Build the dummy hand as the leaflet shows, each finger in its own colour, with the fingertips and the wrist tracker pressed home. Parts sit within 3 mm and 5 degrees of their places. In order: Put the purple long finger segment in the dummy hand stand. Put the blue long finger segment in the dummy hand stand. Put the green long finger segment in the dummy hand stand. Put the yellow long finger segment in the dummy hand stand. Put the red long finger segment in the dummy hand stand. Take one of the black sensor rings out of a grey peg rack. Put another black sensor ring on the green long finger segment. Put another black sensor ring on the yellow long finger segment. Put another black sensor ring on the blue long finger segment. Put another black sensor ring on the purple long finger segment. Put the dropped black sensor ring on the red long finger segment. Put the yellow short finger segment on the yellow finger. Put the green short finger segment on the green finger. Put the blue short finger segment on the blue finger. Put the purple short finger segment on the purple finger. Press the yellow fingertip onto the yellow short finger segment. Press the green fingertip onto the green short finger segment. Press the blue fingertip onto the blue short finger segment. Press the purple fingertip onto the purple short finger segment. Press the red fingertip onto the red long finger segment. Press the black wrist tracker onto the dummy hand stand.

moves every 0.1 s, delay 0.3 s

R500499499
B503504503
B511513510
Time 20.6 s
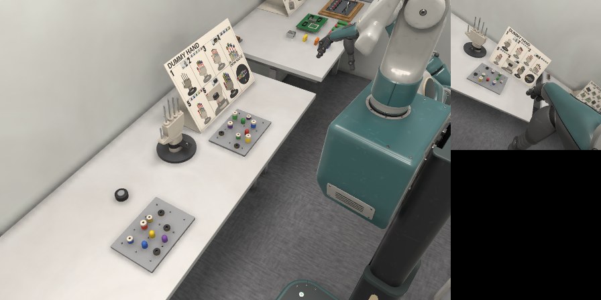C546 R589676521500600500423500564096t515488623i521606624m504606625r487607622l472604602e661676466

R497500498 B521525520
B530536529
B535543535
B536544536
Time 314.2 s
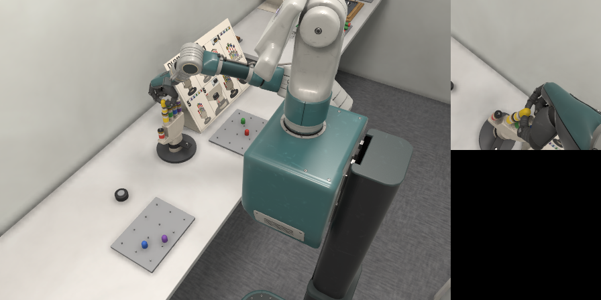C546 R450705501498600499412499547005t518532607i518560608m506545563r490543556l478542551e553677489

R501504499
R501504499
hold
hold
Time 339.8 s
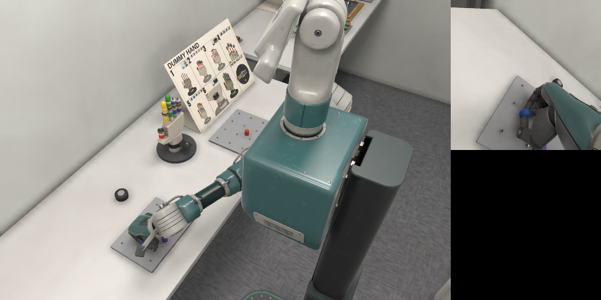C546 R440761403499600500415499553005t517531607i518559609m507543574r490540566l479539560e527712443

Rt500503499m500500497r500500497l501500497
R500499499i501494498m500500497r500500497
R500496499m500500497l500500498
R499492498m500500497r500500497l500500498
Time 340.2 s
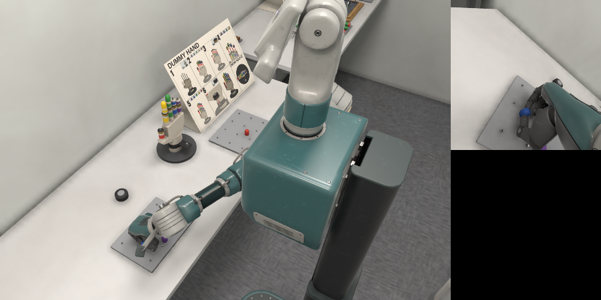C546 R440761403499600500415499553004t518532606i518560608m507544571r490540563l479539557e527712443

R499487498
R501481499m500500497r500501497l500501498
R502476501
R504473506m500500497r500501498l500501498e498495511
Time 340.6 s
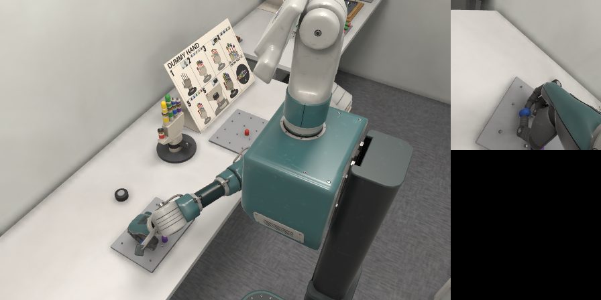C546 R439759403499600500415499553004t518532606i518559608m507544567r490540560l479539554e526711443

R505470512
R507471520
R508475527m500501499r499501499l500501499
R510479532
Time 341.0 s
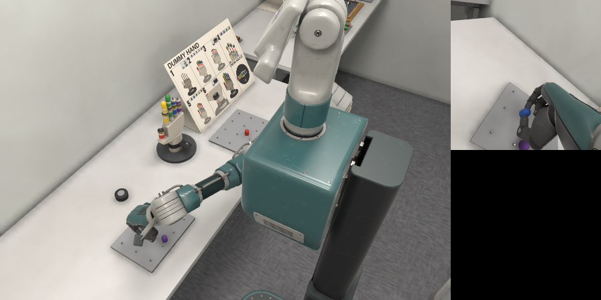C546 R440748405499600500415499553004t518532606i518559608m507544564r490541557l479541552e526710445

R511481534e514489528
R510481534t499503498r500502499
R509481534
R510481533
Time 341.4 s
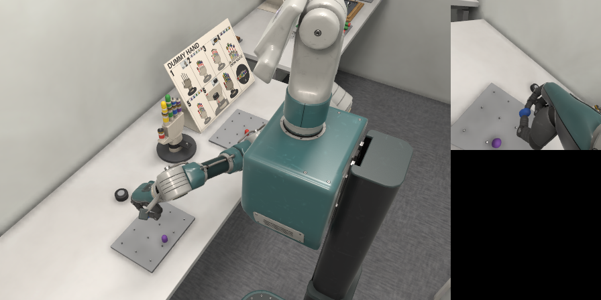C546 R444738418499600500415499553005t518532606i518559608m507545563r490542556l478542551e529707454

R510481533
R510481533e517483525
R510482534
R510482534500500500500
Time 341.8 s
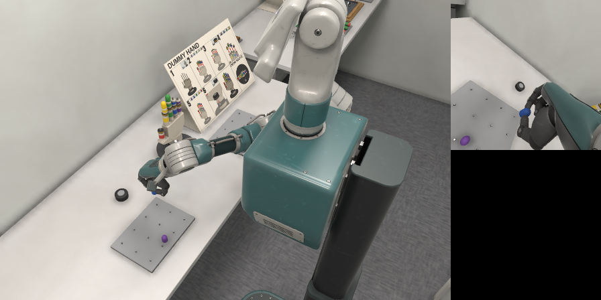C546 R447731431499600500415499553005t518532606i518560608m507545563r490543556l478542551e535702465

R510480534
R511479534
R512479534
R512480533
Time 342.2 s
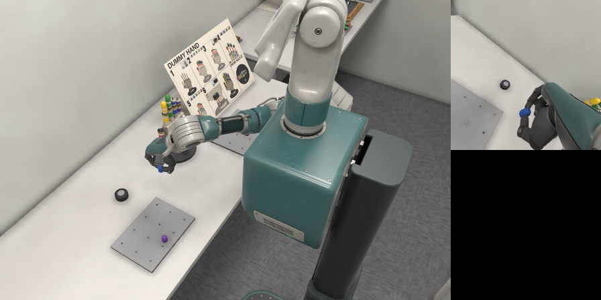C546 R452723446499600500415499553004t517532606i518560608m507545563r490543556l478542551e543695474

R512480533e521477519
R512480533
R512480534
R511480534
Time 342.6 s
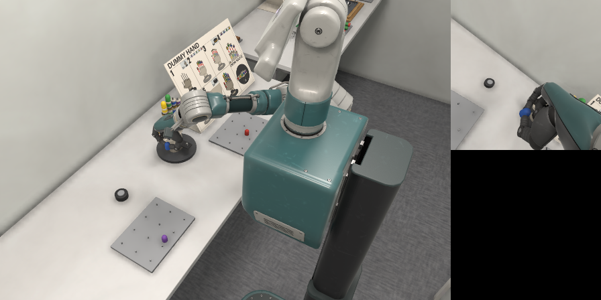C546 R456714461499600500415499553004t517532606i518560608m507545563r490543556l478542551e551687482

R511480534
R511480533500500501500
R510481533
R507483533
